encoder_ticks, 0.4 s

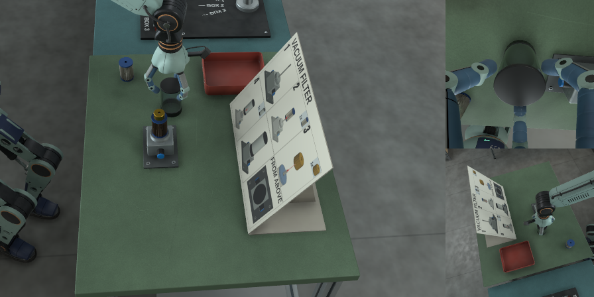R joints -10 35 76 -2 60 104, 564 100 89, 0 1 -100, -6 -100 -1, 61, tips 0 -39 146, 33 18 147, -33 19 146. Torso joints 219. Camera 925 -907 1201, -12 60 -79, 96 28 6
1938,2443,2909,2030,2726,3232,61,0,-39,146,33,18,147,-33,19,146,219

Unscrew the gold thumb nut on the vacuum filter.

1970,2405,2854,2037,2824,3393,69,0,-43,146,37,22,147,-36,21,146,219
